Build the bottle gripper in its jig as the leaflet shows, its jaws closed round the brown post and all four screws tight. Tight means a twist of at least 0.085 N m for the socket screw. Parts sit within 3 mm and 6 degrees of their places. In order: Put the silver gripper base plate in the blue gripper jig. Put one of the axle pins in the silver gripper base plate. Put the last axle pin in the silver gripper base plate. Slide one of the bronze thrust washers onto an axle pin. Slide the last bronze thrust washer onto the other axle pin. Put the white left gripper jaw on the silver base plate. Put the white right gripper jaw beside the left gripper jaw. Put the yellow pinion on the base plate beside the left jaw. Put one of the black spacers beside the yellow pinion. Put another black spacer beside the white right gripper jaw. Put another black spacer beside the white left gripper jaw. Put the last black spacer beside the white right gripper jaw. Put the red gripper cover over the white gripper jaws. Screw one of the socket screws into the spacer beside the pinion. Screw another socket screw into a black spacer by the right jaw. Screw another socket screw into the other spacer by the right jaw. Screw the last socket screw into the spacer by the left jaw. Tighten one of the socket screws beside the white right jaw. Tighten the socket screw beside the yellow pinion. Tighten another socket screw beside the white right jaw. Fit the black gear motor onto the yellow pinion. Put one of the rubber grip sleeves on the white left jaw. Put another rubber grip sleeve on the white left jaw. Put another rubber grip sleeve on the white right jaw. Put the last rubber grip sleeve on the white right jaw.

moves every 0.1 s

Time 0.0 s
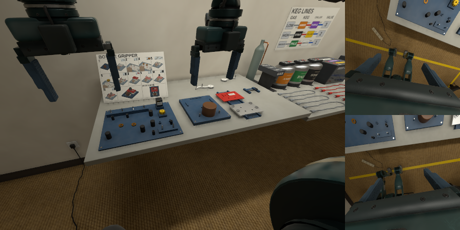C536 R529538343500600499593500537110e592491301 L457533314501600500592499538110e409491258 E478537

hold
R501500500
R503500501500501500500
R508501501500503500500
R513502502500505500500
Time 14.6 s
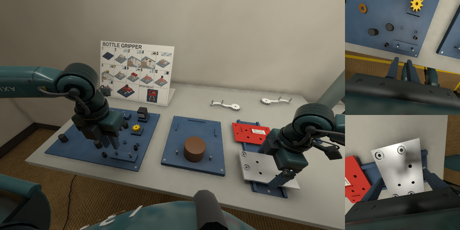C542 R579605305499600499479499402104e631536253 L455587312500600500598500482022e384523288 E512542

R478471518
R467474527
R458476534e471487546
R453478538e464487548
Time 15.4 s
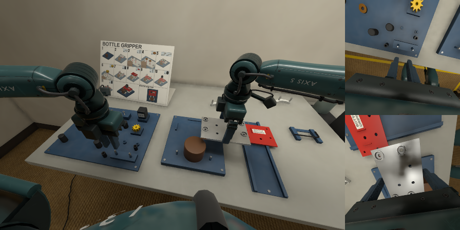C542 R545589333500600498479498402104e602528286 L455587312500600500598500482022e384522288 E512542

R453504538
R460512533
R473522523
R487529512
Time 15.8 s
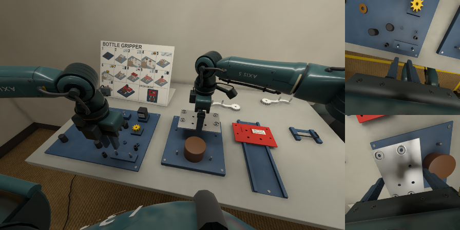C542 R529592346500600499480499402104e582531297 L455587312500600500598500482022e384523288 E512542

R496527505
R500520502
R501511500
R501504500
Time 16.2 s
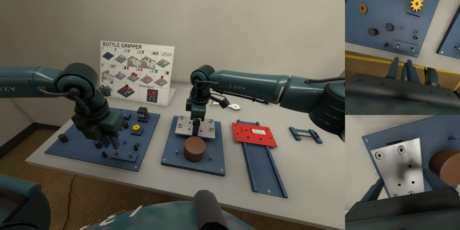C542 R527603348500600499480499402104e580536297 L455587312500600500598500482022e384523288 E512542

R501501500
hold
hold
hold
R500499500500500501500
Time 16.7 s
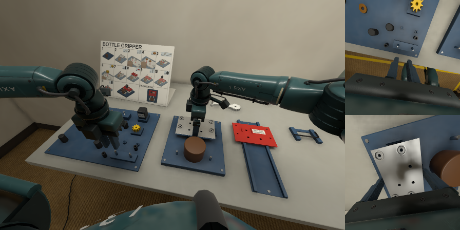C542 R527604348500600499480499402104e580537297 L455587312500600500598500482022e384523288 E512542

R501500500
R502502500
R502504500500501500500
R501506501
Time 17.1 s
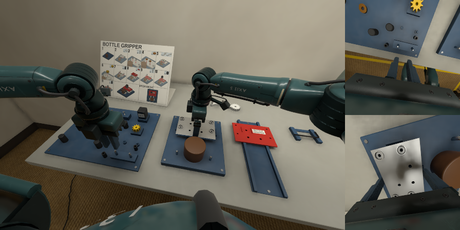C542 R528605348499600499480499402104e581537297 L455587312500600500598500482022e384523288 E512542

R501506501
R500504500
R500502500
hold
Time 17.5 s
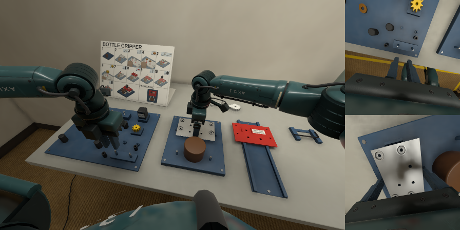C542 R528607348499600499479499402104e581539297 L455587312500600500598500482022e384523288 E512542

hold
R500499500
hold
R500500500500500501510 L500499500
L500496500
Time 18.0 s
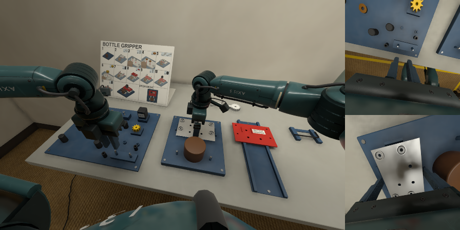C542 R528608348499600499479499402110e581539297 L455587312500600500598500482022e384523288 E512542

L502494501
R500496500 L507500503
R501490499 L513509505499500500500
R505482496 L518523506
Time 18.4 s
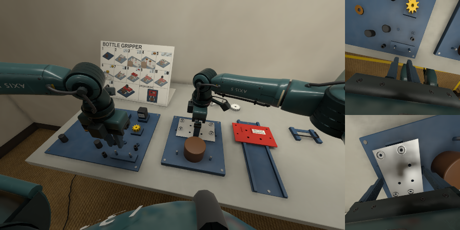C542 R528605348498600499479499402110e582538297 L459589313500600499598500482022e387521292 E512542

R512476492 L520532507
R525477485500500499500 L515529505500501499500
R538481477 L508522503e511503511
R547485470 L503512501
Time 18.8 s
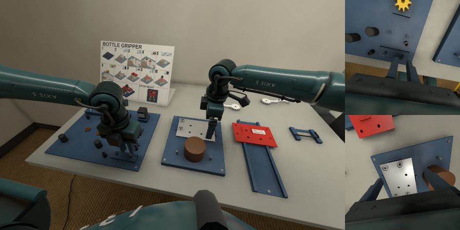C542 R540595340499600500479499402110e593532292 L464600315500600499598499481022e394522300 E512542

R552487467 L501505501
R554489465499501500500 L500502500
R555489465
R556490465e543493452
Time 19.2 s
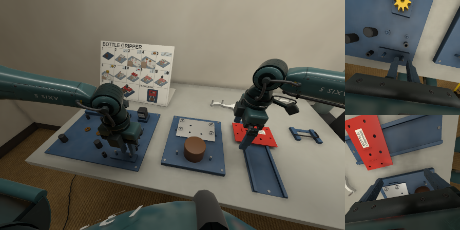C542 R563590326499600500478499402110e615530276 L464601315501600499598499481022e394523300 E512542

R555491466
R556492465
R554494466
R549497469
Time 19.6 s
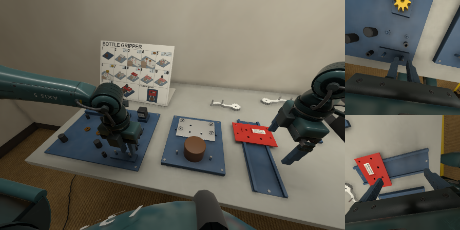C542 R584587313498600500478499402110e630529254 L464600315501600499598499481022e394522300 E512542

R542500474499501499500
R529502483
R517502490
R507502496
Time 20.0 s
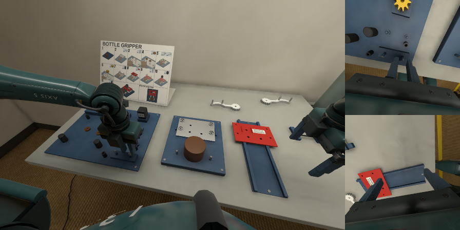C542 R597587304499600499478499403110e635532240 L464600315501600499598499481022e394522300 E512542

hold
hold
hold
L500503500
L500506500
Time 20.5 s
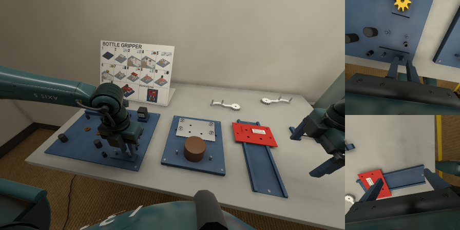C542 R598587304499600499478499403110e635532240 L464601315501600499598499481022e394523300 E512542

L500509500
L500511500
L501508500
L500505500
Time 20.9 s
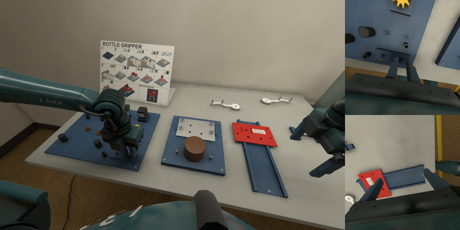C542 R598587304499600499478499403110e635532240 L464605315501600499598499481022e395524301 E512542

L500502500
hold
hold
L500500500500500500478
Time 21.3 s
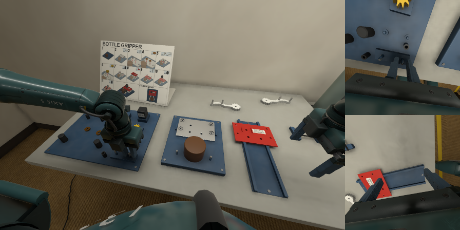C542 R598587304499600499478499403110e635532240 L464605315501600499598499481022e395524302 E512542

hold
hold
hold
hold
hold
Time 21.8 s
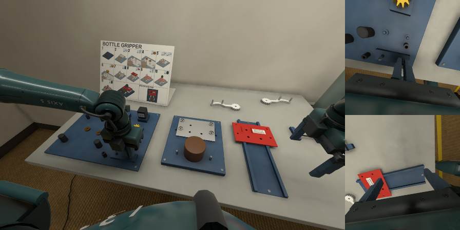C542 R598587304499600499478499403110e635532240 L464605315501600499598499481007e395524302 E512542

L500495500
L500489500
R500500499 L500481500
L504475502
